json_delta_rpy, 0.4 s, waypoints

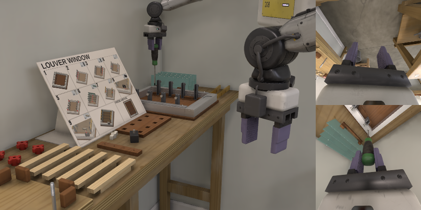R 367 -699 237, 1 -1 -100, 88 47 1, 29. L 266 400 200, 0 1 -100, -58 82 0, 52. Base. Camera 527 1003 453, -10 -95 -28, -99 10 0

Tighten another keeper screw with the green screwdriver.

{"right": {"position": {"x": -1.2, "y": 3.7, "z": -5.0}, "rotation": {"roll": 1.0, "pitch": 0.0, "yaw": -42.1}, "grip": 0.00}, "left": {"position": {"x": -0.3, "y": 0.9, "z": 0.2}}, "base": {"forward": 0.1, "left": 0.2, "turn_left": 0.0}}
